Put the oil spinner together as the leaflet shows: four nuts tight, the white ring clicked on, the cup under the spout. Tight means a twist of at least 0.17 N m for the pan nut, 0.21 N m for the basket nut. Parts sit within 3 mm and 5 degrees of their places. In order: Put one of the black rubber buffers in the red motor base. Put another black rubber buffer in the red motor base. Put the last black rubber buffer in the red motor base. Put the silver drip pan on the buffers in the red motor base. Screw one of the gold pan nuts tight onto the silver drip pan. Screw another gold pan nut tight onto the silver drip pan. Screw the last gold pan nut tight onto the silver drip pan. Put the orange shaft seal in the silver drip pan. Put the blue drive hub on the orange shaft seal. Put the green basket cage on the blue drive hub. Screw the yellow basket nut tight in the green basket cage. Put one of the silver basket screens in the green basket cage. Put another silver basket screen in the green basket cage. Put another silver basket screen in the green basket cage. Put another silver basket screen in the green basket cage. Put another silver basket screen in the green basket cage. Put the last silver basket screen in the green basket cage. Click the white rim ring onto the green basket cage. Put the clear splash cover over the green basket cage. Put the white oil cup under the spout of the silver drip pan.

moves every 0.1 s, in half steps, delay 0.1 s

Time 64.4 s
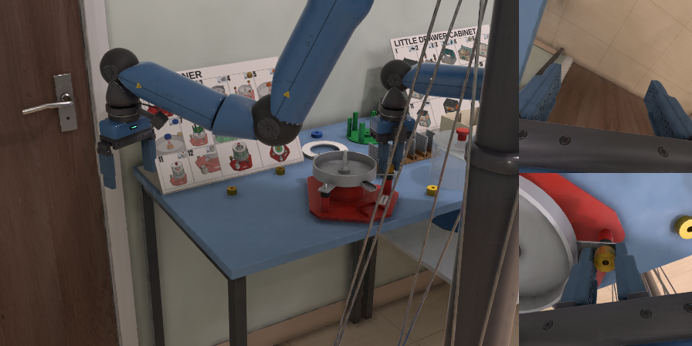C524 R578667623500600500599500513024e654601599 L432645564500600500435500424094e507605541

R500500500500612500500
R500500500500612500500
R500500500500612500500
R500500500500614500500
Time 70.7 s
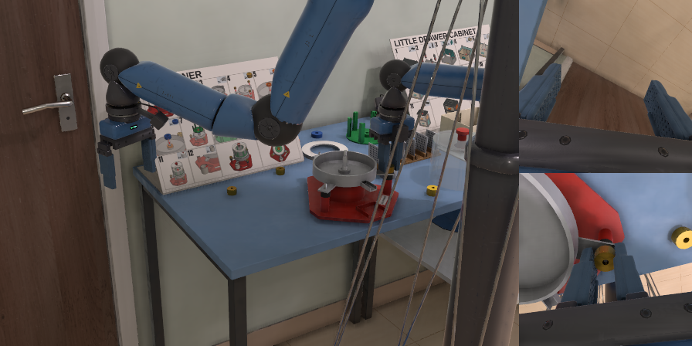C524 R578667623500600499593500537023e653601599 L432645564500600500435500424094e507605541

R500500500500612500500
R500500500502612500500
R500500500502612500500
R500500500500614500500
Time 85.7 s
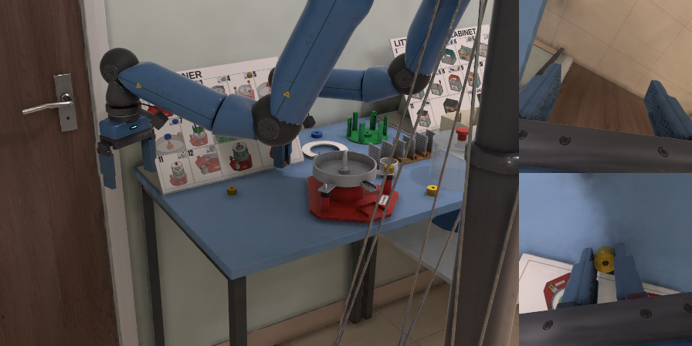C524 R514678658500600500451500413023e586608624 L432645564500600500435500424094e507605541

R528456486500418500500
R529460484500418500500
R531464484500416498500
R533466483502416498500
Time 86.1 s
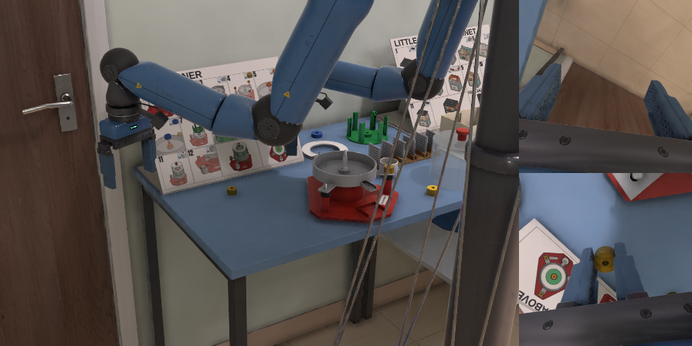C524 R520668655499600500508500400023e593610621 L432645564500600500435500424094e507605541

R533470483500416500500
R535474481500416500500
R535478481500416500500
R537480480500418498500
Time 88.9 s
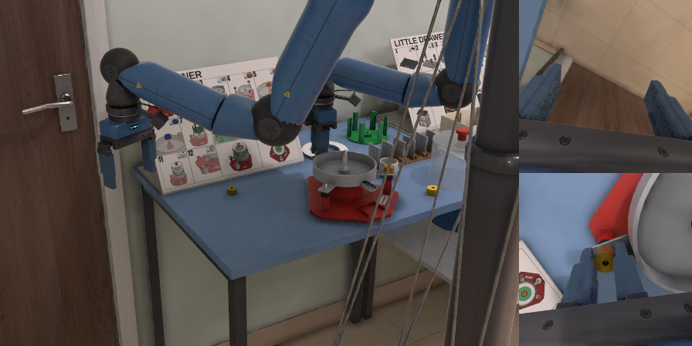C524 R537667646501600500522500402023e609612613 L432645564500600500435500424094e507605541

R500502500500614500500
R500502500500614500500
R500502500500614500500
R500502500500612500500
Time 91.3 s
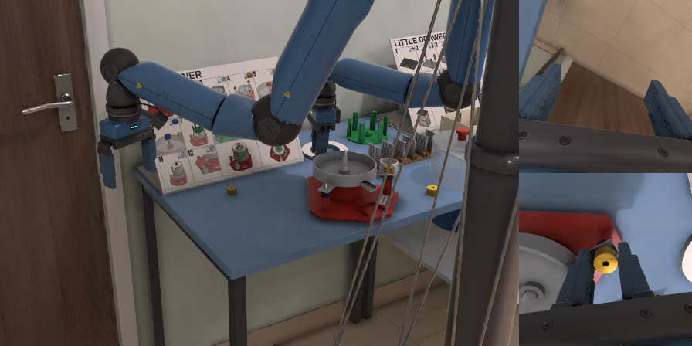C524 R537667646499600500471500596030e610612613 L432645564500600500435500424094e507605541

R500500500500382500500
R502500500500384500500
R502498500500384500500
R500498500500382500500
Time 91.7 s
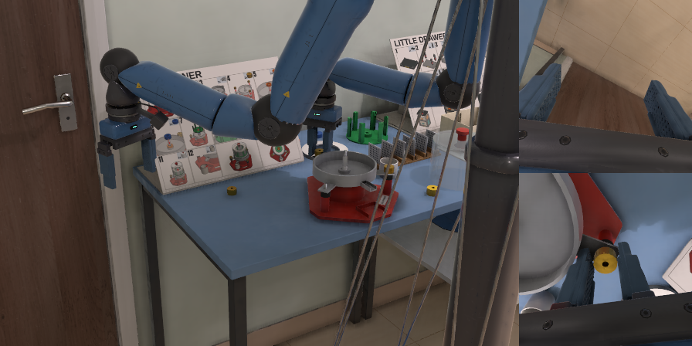C524 R537668646499600499407500537030e610612613 L432645564500600500435500424094e507605541

R498500502500382500500
R500500502500382500500
R500498500500382500500
R500498500500382500500
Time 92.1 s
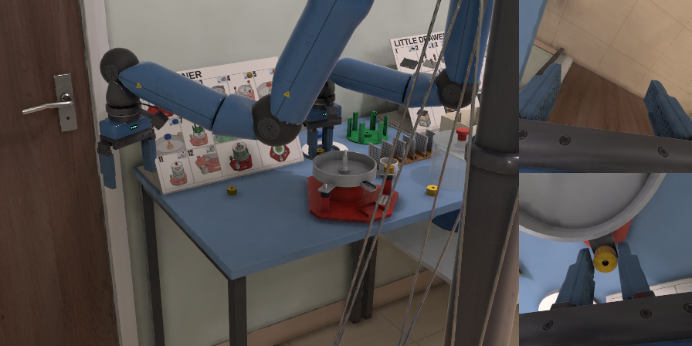C524 R537667646500600499413500450030e610612613 L432645564500600500435500424094e507605541

R500500500500382500500
R500500500500384500500
R500500500500384500500
R500500500500382500500
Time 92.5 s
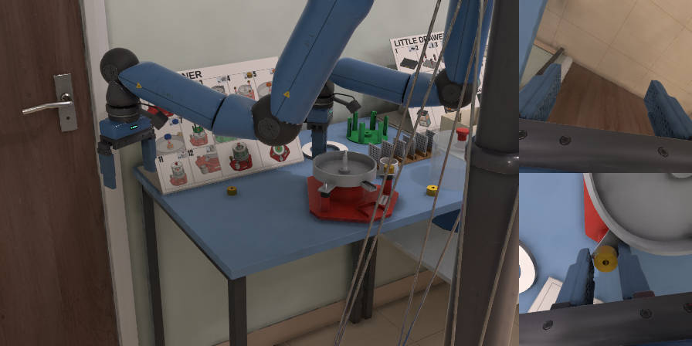C524 R537667646501600499484499401030e609612614 L432645564500600500435500424094e507605541

R500500498500382500500
R500498498500382500500
R500498500500382500500
R500500500500384500500
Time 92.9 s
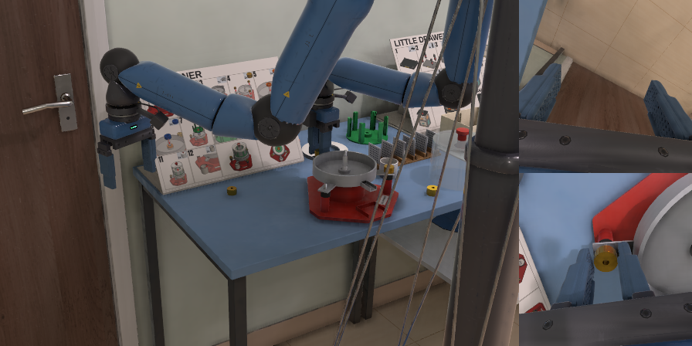C524 R537667646501600500575499434030e609612614 L432645564500600500435500424094e507605541

R502500500500384500500
R502500500500382502500
R500498500500382502500
R500498500500392500471
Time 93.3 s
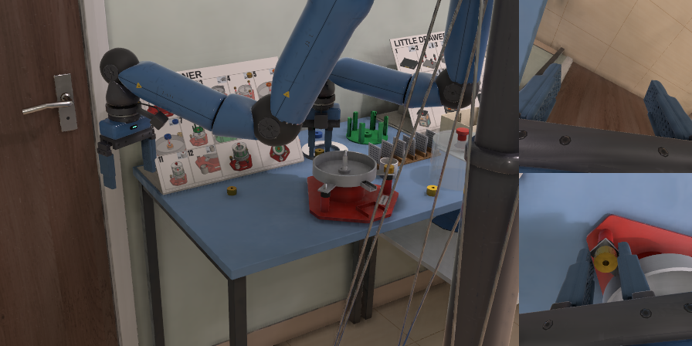C524 R537667646500600501600500506030e610612613 L432645564500600500435500424094e507605541

R500500500500432500500
R500500500500476500500
hold
hold
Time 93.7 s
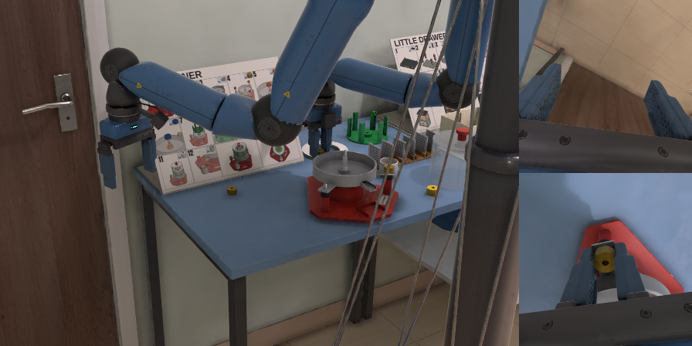C524 R537667646500600501589500546024e610612613 L432645564500600500435500424094e507605541

hold
R500500500500550500500
R500500500500600500500
R500500500500616500500
R500500500500618500500
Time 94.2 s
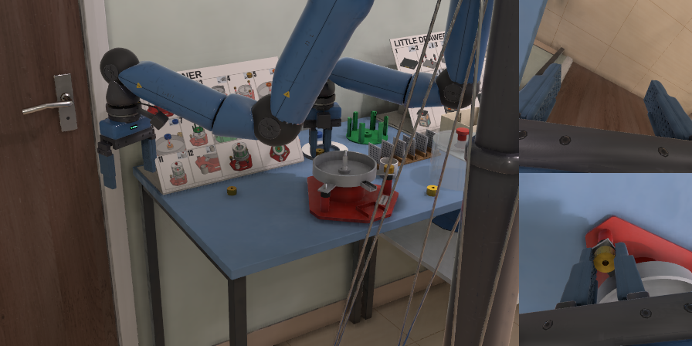C524 R537667646500600501600500499024e610612613 L432645564500600500435500424094e507605541

R500500500500618500500
R500500500500618500500
R500500500500616500500
R500500500500616500500
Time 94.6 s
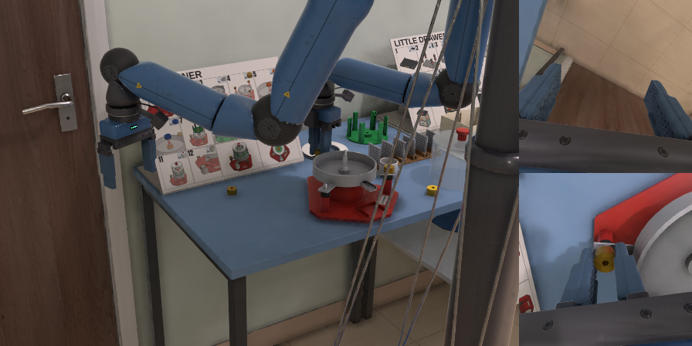C524 R537667646501600500562500422024e610612613 L432645564500600500435500424094e507605541

R500500500500618500500
R500500500500618500500
R500500498500618500500
R500500498500618500500
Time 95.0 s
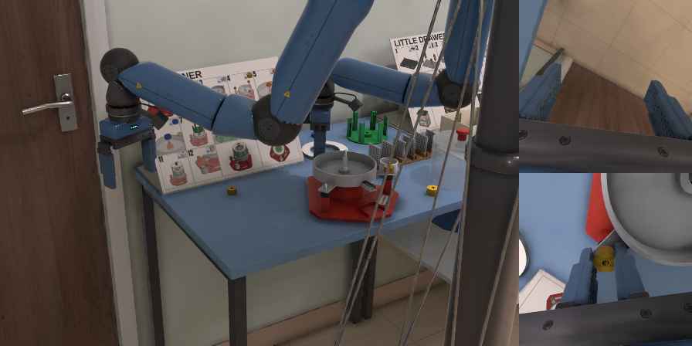C524 R537667646501600500478500403024e610612613 L432645564500600500435500424094e507605541

R500500498500618500500
R500500498500618500500
R500500498500618500500
R500500500500616500500
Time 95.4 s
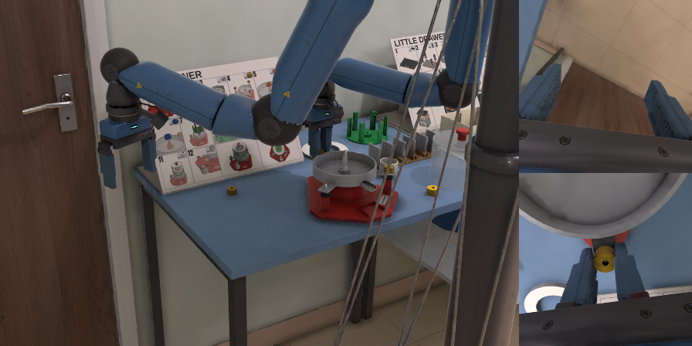C524 R537667646500600499410500457024e610612613 L432645564500600500435500424094e507605541

R500500500500618500500
R500500500500618500500
R500500500500618500500
R498500500500618500500
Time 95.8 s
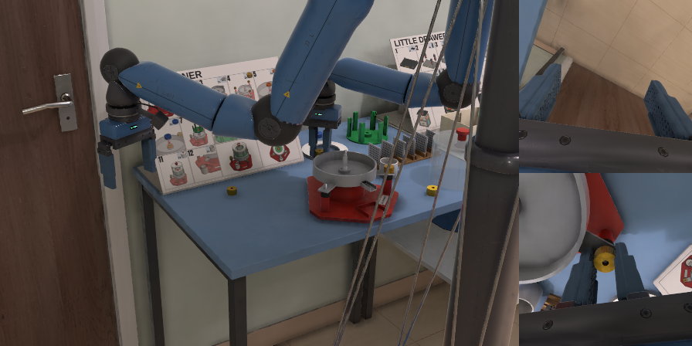C524 R537667646500600499410500543024e610612613 L432645564500600500435500424094e507605541

R498500500500616500500
R498500500500616502500
R500500500500618502500
R500500500500610500515
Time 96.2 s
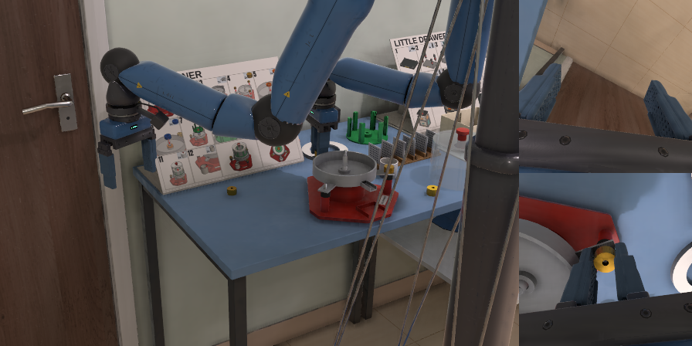C524 R537667646499600500477500597024e610612613 L433644564500600500435500424094e507605541

R500500500500568500506
R500500500500524500500
hold
hold
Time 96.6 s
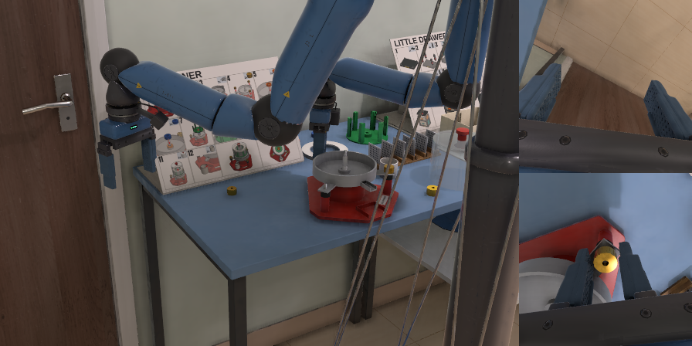C524 R537667646499600500519500598036e610612613 L432645564500600500435500424094e507605541

hold
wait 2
R500500500500450500500
R500500498500400500500
R500500498500384500500
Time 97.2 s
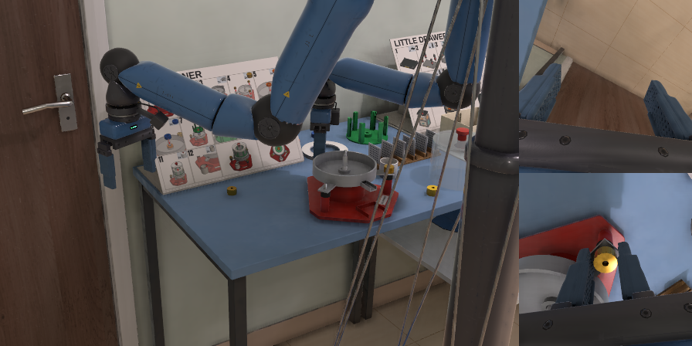C524 R537668646499600500503500600030e610612613 L432645564500600500435500424094e507605541

R500500500500384500500
R500498500500382500500
R500498500500382500500
R500500500500382500500
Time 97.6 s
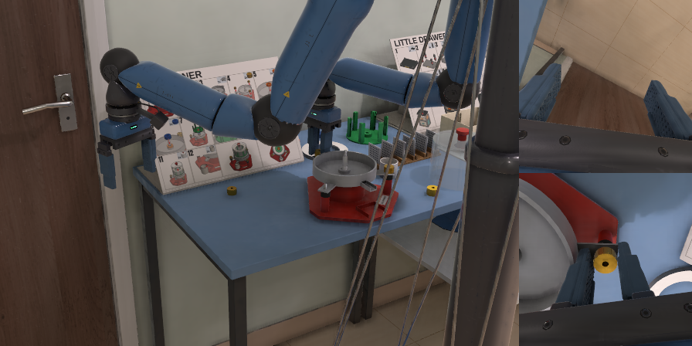C524 R537668646499600500424500565030e610612613 L432645564500600500435500424094e507605541

R500500500500382500500
R500498500500382500500
R502498500500384500500
R502500500500384500500
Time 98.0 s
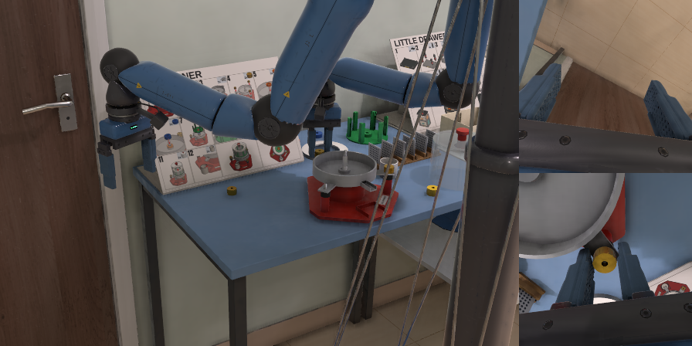C524 R537667646500600499402500482030e610612613 L432645564500600500435500424094e507605541

R500500500500382500500
R500500500500382500500
R500500500500382500500
R500498500500382500500
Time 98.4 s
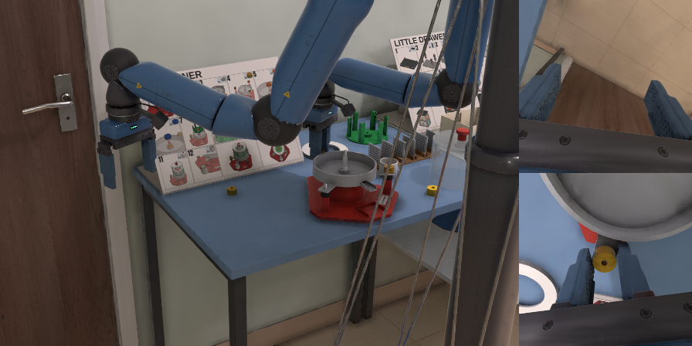C524 R537667646500600499453499412030e610612613 L432645564500600500435500424094e507605541

R500498500500384500500
R500500500502384500500
R500500500502382500500
R500498500500382500500
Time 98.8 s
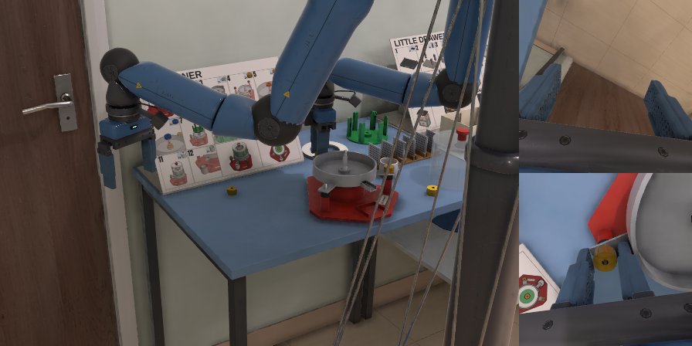C524 R537667646501600500539500408030e610612613 L432645564500600500435500424094e507605541

R500498502500382500500
R500500502500382500500
R500500500500382500500
R500500500500384500500
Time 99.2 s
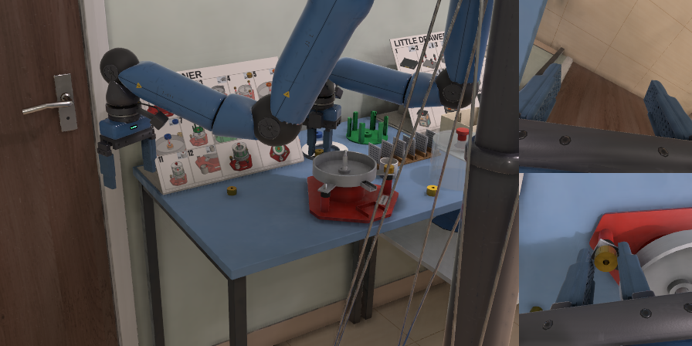C524 R537667646501600501596500473030e610612613 L432645564500600500435500424094e507605541

R500500500500392500471
R502500500500432500500
R502498500500476500500
R500498500
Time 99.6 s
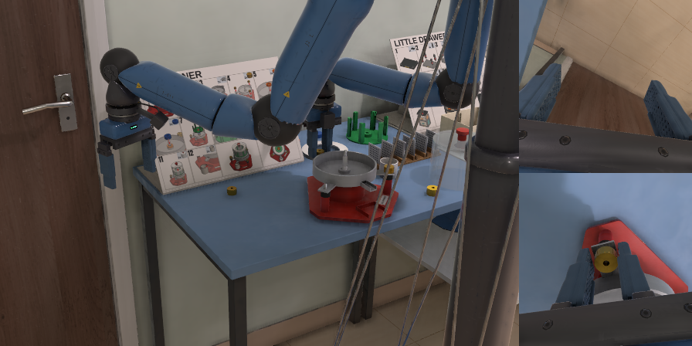C524 R537667646500600501590500544030e610612613 L432645564500600500435500424094e507605541

hold
hold
hold
hold
R500500500500550500500
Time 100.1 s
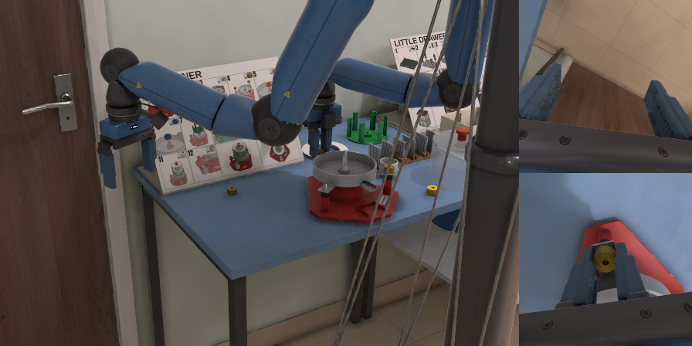C524 R537667646500600501589500546024e610612613 L432645564500600500435500424094e507605541

R500500500500600500500
R500500500500616500500
R500500500500616500500
R500500500500616500500
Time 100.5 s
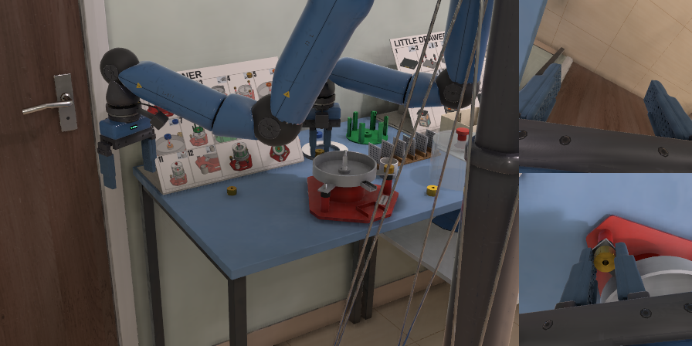C524 R537667646500600501599500488024e610612613 L432645564500600500435500424094e507605541

R500500500500618500500
R500500500500618500500
R500500498500618500500
R500500498500618500500
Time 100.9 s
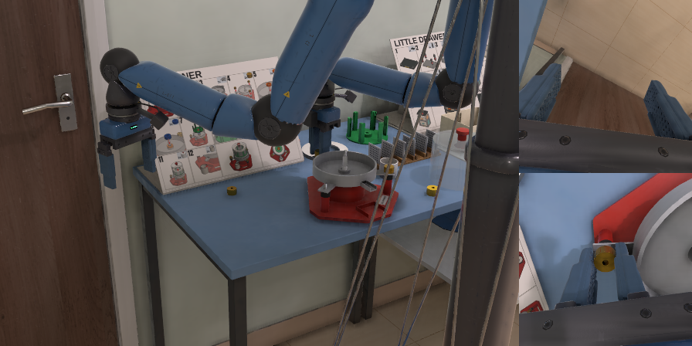C524 R537667646501600500553500415024e610612613 L432645564500600500435500424094e507605541

R500500498500618500500
R500500498500618500500
R500500500500618500500
R500500500500618500500
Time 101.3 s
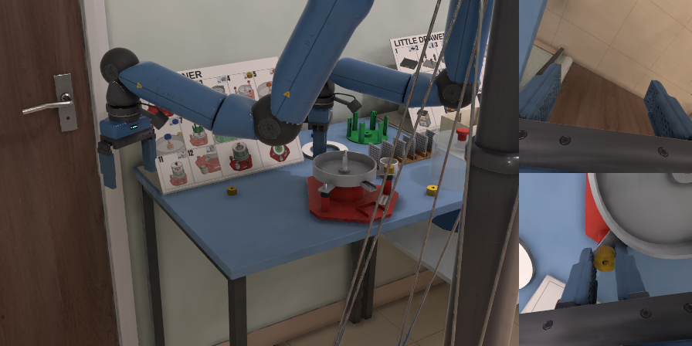C524 R537667646501600499467500406024e610612613 L432645564500600500435500424094e507605541

R500500500500616500500
R500500500500618500500
R500500500500618500500
R498500500500618500500
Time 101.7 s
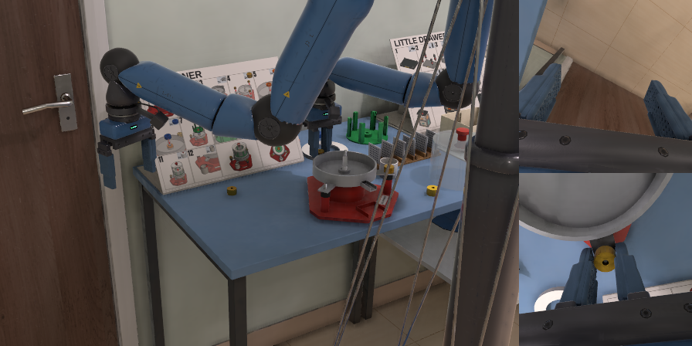C524 R537667646500600499406500467024e610612613 L432645564500600500435500424094e507605541

R498500500500618500500
R500500500500618500500
R500500500500618500500
R500500500500618500500
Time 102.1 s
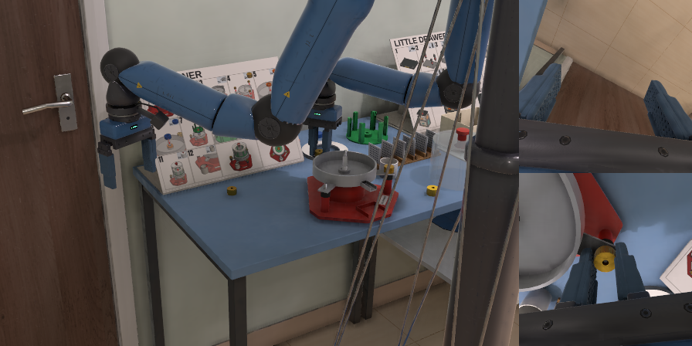C524 R537667646499600500415500553024e610612613 L433644564500600500435500424094e507605541

R500500500500618500500
R500500500500616500500
R500500500500610500514
R500500500500568500506
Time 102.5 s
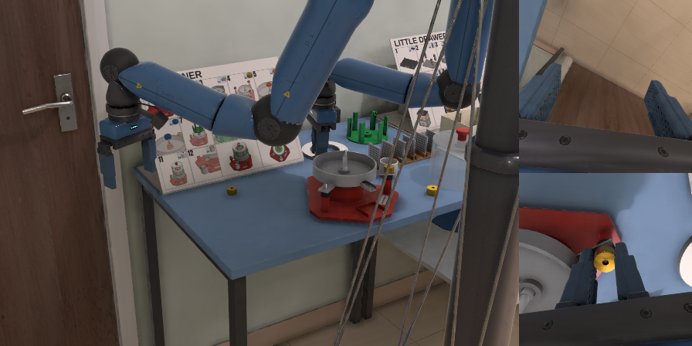C524 R537667646499600500488500599024e610612613 L432645564500600500435500424094e507605541

R500500500500524500500
hold
hold
R500500500
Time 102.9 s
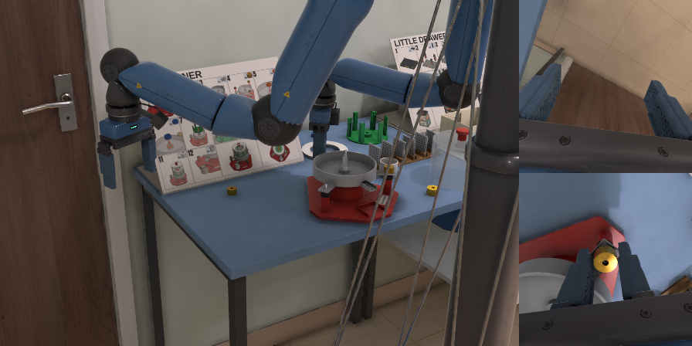C524 R537668646499600501519500598030e610612613 L432645564500600500435500424094e507605541

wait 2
R500500500500450500500
R500500498500400500500
R500500498500384500500
R500498500500382500500
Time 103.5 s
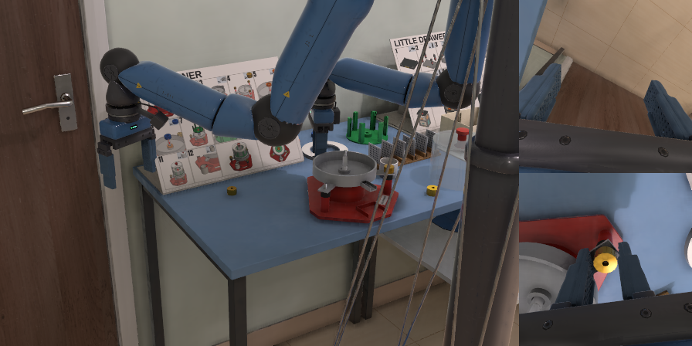C524 R537668646499600500482500598030e610612613 L432645564500600500435500424094e507605541

R502498500500382500500
R502500500500382500500
R500500500500382500500
R500498500500382500500
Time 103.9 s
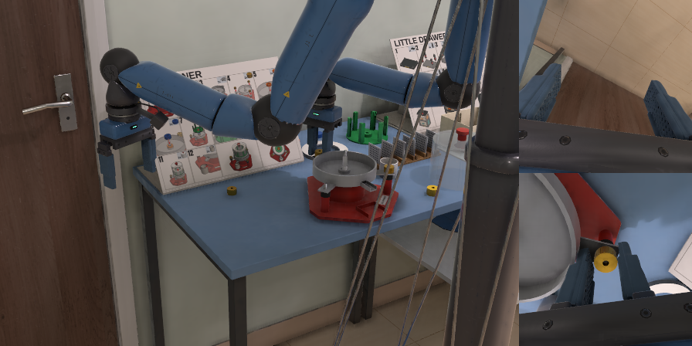C524 R537668646499600500412500547030e610612613 L432645564500600500435500424094e507605541

R500498500500382500500
R500500500500382500500
R500500500500382500500
R500500500500384500500
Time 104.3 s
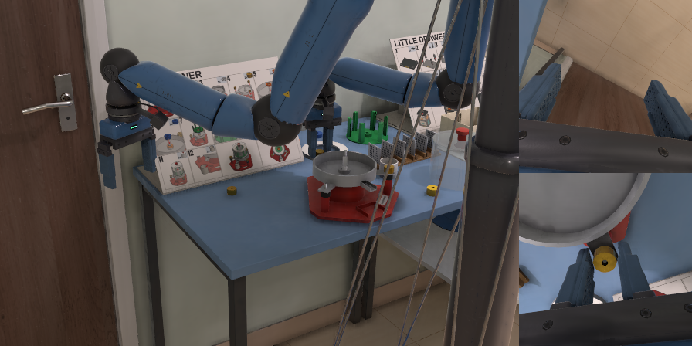C524 R537667646500600499408499461030e610612613 L432645564500600500435500424094e507605541

R500500500500384500500
R502498500500382500500
R502498500502382500500
R500500500502382500500
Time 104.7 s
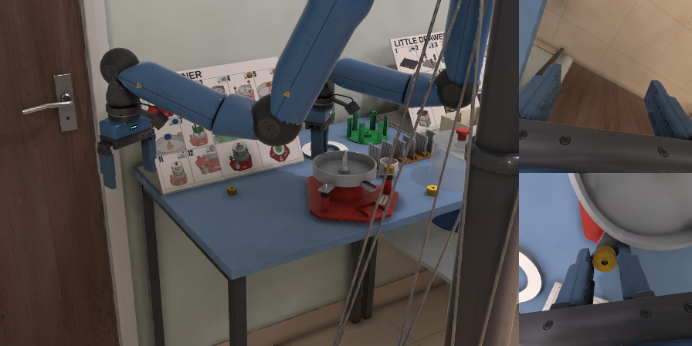C524 R537667646500600499473499404030e610612613 L432645564500600500435500424094e507605541

R500500500500382500500
R500500502500382500500
R500500502500382500500
R500498500500384500500
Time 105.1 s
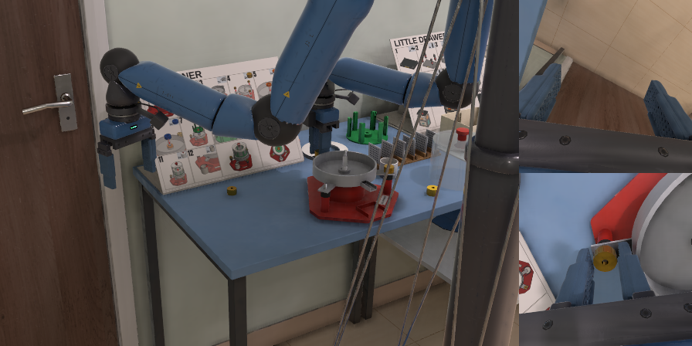C524 R537667646501600500559500419030e610612613 L432645564500600500435500424094e507605541

R500498500500384500500
R500500500502382500500
R500500500502382500500
R500498500500390500470
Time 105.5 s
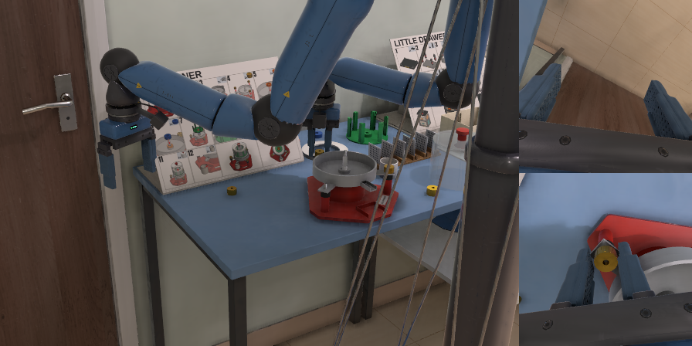C524 R537667646500600501600500495030e610612613 L432645564500600500435500424094e507605541

R500498500500432500500
hold
R500500500500496500500
hold
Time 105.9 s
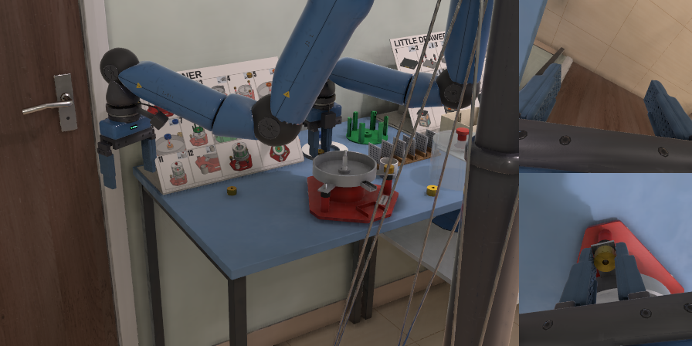C524 R537667646500600501589499545024e610612613 L432645564500600500435500424094e507605541

hold
R500500500500550500500
R500500500500600500500
R500500498500618500500
